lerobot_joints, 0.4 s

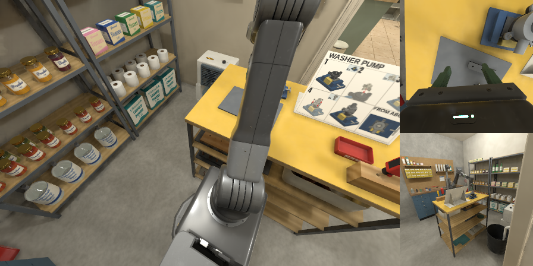R joints -17 41 68 1 65 -5, 643 115 1033, 9 4 -100, 37 -93 0, 75. Torso joints 487. Base. Head 29 54. Camera -104 36 1518, 51 28 -81, 48 -88 0
{"j1.pos": -17.3, "j2.pos": 41.1, "j3.pos": 68.4, "j4.pos": 0.5, "j5.pos": 65.0, "j6.pos": -4.6, "grip.pos": 68, "t1.pos": 487.1, "forward.pos": 0.0, "left.pos": 0.0, "turn_left.pos": 0.0, "pan.pos": 28.6, "tilt.pos": 54.4}

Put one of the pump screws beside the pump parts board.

{"j1.pos": -11.5, "j2.pos": 47.9, "j3.pos": 48.1, "j4.pos": 1.4, "j5.pos": 80.8, "j6.pos": -21.3, "grip.pos": 68, "t1.pos": 487.1, "forward.pos": 0.0, "left.pos": 0.0, "turn_left.pos": 0.0, "pan.pos": 28.5, "tilt.pos": 54.3}
